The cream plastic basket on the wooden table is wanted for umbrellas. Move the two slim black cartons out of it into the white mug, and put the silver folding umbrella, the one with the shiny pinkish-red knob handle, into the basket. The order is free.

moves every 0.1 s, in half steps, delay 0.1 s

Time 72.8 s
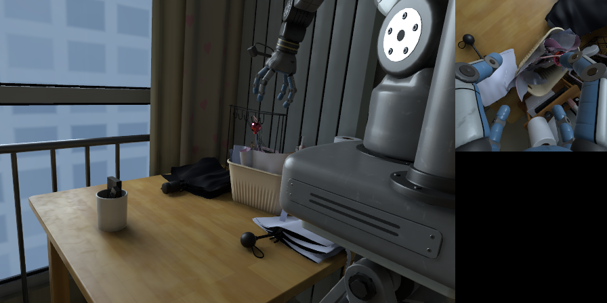C513 R533513483481596518563498577090t500448623i552500623m500551623r448500623e558434410

hold
hold
hold
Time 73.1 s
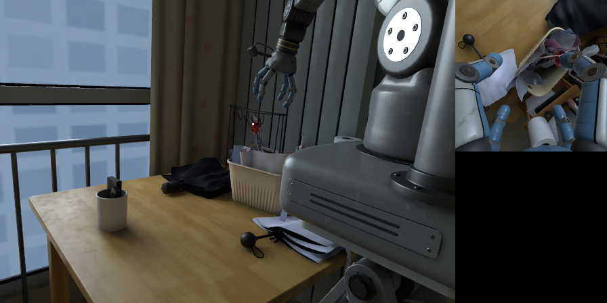C513 R533513483481596518563498577090t500448623i552500623m500551623r448500623e558434410

done
